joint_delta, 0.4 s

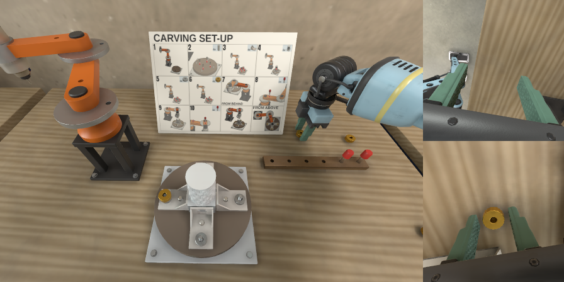R joints 114 38 -91 71 -94 83 -58, 625 -298 20, 0 0 -100, -100 0 0, 40. L joints 106 113 -56 132 -72 101 -68, 262 480 207, 1 1 -100, 100 -2 1, 68. Torso joints 351. Base. Head 0 50. Camera 210 0 468, 64 0 -77, 0 -100 0

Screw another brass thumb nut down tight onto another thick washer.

R500502500503500499501460 B500500500 E501500
